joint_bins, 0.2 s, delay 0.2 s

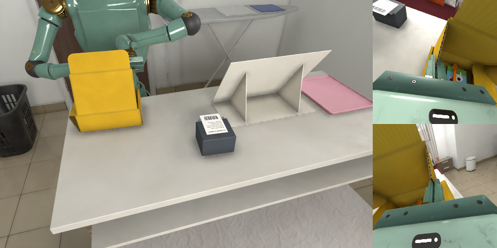R joints 40 31 -68 121 -19 -95 112, 536 -121 914, 100 -8 -4, -8 -99 -7, 2. L joints 96 26 -108 124 57 -118 153, 537 90 921, 87 7 -50, 12 -99 6, 2. Torso joints 256. Base. Camera 1430 158 1400, -77 13 -62, 17 99 -1

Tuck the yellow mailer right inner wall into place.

132 120 145 133 166 116 108 0 136 130 139 118 152 145 105 0 128 128 128 128
